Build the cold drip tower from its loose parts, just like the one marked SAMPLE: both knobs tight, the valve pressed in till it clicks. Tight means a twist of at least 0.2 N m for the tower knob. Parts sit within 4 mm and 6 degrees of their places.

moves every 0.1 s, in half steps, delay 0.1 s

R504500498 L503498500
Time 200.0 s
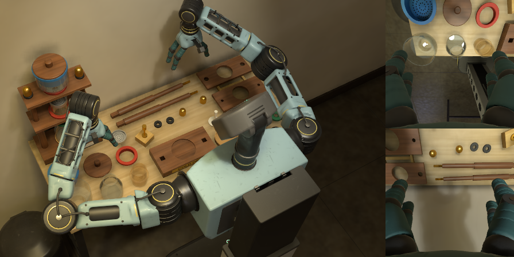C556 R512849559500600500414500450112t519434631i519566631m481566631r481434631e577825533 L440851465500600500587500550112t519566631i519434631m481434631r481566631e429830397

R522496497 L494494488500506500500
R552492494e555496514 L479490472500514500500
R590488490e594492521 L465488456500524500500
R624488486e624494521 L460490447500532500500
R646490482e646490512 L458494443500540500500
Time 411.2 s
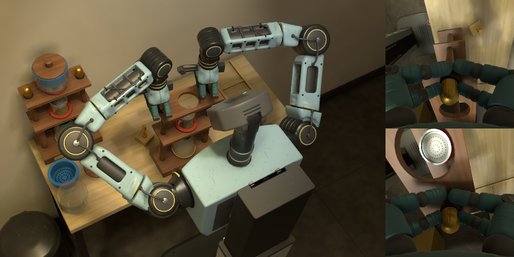C556 R524833510500600500482500598001t519489605i519506602m481517608r481484608e600786523 L488833489500600500465500594000t519511605i519494601m481483607r481516607e437799436

Lm500512491
Lt500499498
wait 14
R503498499500510500500
R503498502500520500500e500492493
R502498504500528500500
R502496504500530500500
R503496502500524500500
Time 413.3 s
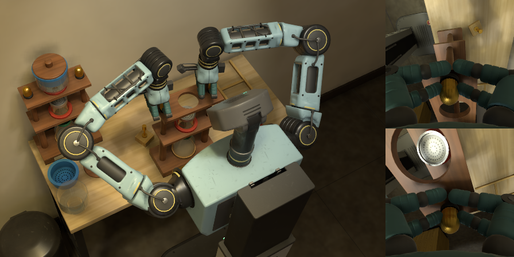C556 R524833510499600500487500599001t519489605i519506602m481517608r481484607e600785523 L488833489500600500465500594001t519511605i519494602m481483607r481516607e437799436

hold
Rm500488491
hold
hold
hold
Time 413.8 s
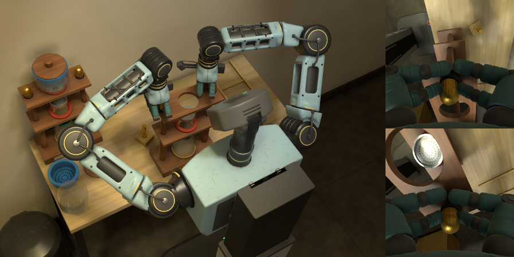C556 R524833511499600500499500600001t519489605i519506602m481517608r481484607e600784522 L488833489500600500465500594001t519511605i519494602m481483607r481516607e437799436

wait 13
R503498499500510500500
R503498502500520500500
R503498502500528500500
R504496505501528498500
R503496502501522498500
hold
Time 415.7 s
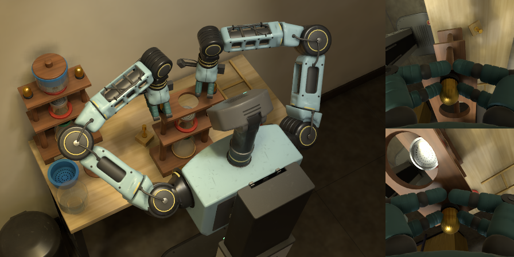C556 R524833512500600500510500599001t519489605i519506602m481517608r481484607e600784522 L488833489500600500465500594001t519511605i519494602m481483607r481516607e437799436

hold
Rr500511492
hold
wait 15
R504498500500512500500
R505498503500522500500
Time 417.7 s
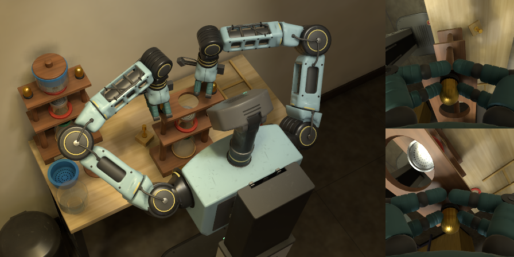C556 R524833512500600500516500599001t519489605i519506602m481517608r481484607e600783521 L488833489500600500465500594001t519511605i519494602m481483607r481516607e437799436

R505498503500522500500
R504496500
hold
hold
hold
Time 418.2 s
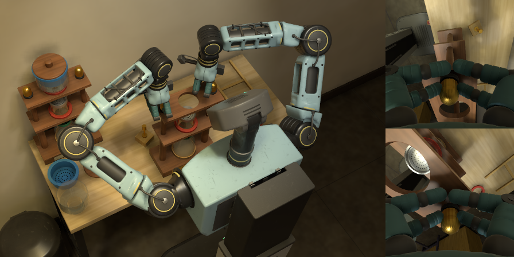C556 R524833512500600500525500597001t519489605i519506602m481517608r481484607e600783521 L488833489500600500465500594001t519511605i519494602m481483607r481516607e437799436

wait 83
L503498499
hold
hold
hold
hold
hold
hold
hold
hold
hold
hold
hold
hold
hold
hold
hold
hold
hold
hold
hold
hold
hold
hold
hold
hold
hold
hold
hold
hold
hold
hold
hold
hold
hold
hold
hold
hold
hold
hold
hold
hold
hold
hold
hold
hold
hold
hold
hold
hold
hold
hold
hold
hold
hold
hold
hold
hold
R503498499500508500500 L503498499500504500500
R503498499500512500500e500492493 L501498498500508500500
R500498500500518500500 L500498500500512500500
R500496500500518500500 L500498500500512500500
